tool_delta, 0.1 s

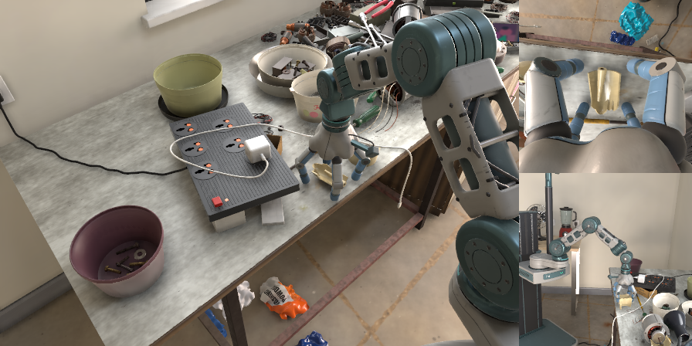R 133 703 688, 0 100 0, -100 0 -3, 100, tips 0 -60 157, 60 0 157, 0 60 157, -60 0 157. Camera 721, -4 70 71, 100 6 0

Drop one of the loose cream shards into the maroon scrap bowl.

R500500500500500500480t500512500i488500500m500488500r512500500
